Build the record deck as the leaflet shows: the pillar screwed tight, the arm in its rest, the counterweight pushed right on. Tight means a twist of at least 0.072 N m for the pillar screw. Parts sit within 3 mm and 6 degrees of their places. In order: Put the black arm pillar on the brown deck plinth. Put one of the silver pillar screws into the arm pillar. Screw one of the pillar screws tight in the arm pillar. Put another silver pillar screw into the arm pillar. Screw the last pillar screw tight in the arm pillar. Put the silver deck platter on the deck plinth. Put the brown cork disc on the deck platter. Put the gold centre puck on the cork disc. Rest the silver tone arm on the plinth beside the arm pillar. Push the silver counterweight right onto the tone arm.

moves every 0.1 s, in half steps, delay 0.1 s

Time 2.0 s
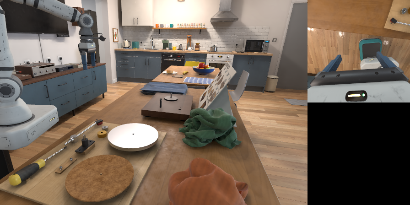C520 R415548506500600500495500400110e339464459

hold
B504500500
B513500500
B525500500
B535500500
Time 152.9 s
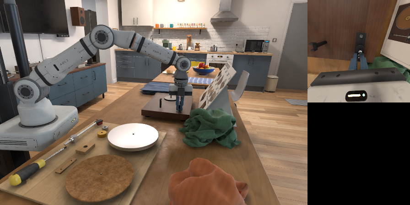C520 R536594472500600500600500495008e448508463

R499502498
R499502498
hold
R500502500
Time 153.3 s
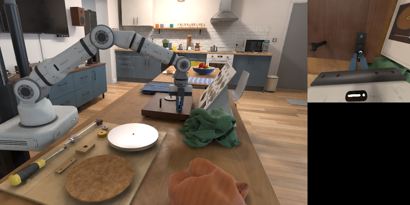C520 R536595471500600500600500495008e448508463

hold
hold
hold
hold
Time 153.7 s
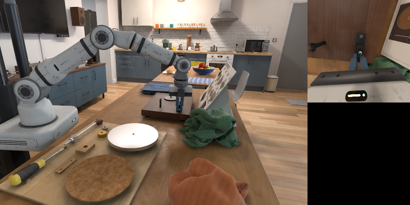C520 R536596471500600500600500495008e448508463

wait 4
R498500501500526500500
R498500501500554500500
R498500501500566500500
R498500501500568500500
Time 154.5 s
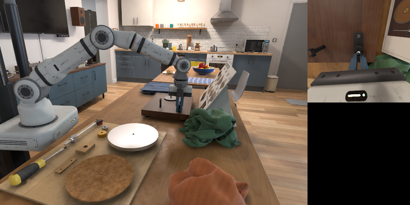C520 R536596471500600500597500476008e448508463

R498500501500568500500
R498500501500568500500
R498500501500568500500
R498500501500562500514
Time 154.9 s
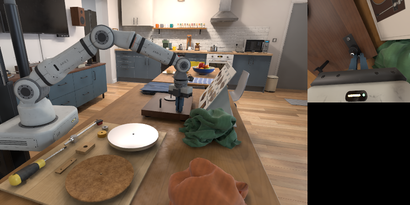C520 R536596471500600500575500433008e448508463

R498500501500540500505
hold
hold
R500500500500492500500
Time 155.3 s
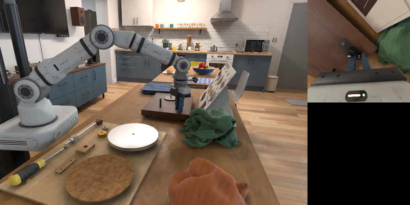C520 R536596472500600500551500414013e448508463

R500500500500456500500
R502500499500416500500
R502500499500396500500
R500500500500392500500
